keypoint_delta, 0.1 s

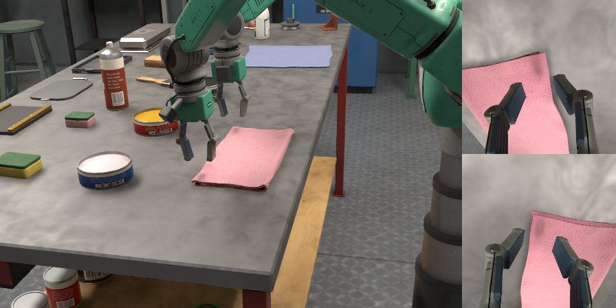R -16 474 1359, 6 100 -2, 94 -6 -33, 38. L -87 474 1099, 7 100 -2, -94 7 32, 38. Base. Camera 533, -2 40 92, 100 5 0

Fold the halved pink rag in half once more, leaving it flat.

R521490495504499509483501488 L512490535508500511489501492 B500500500
